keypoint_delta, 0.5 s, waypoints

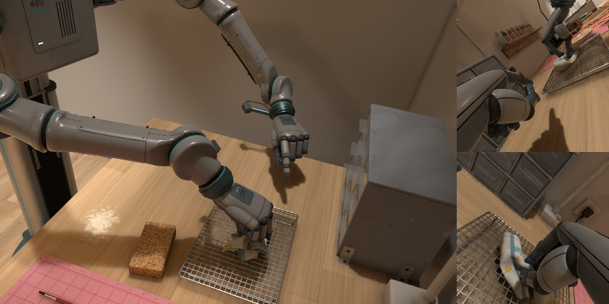R 98 555 473, 14 99 -3, 95 -14 -29, 1, tips 16 35 123, 21 53 121, 4 48 118, -8 30 72, -17 31 63. L 185 555 685, 8 86 -50, -15 50 85, 0, tips 32 -78 94, 29 -110 116, 5 -29 74, -8 -26 68, -19 -29 65. Camera 603, 5 60 80, 100 -9 0

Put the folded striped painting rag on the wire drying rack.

R509501495514498497506498499t500504499i500499500m500498498r500500498l500500501 L499500500t501499500m500500500r500500500l501500500
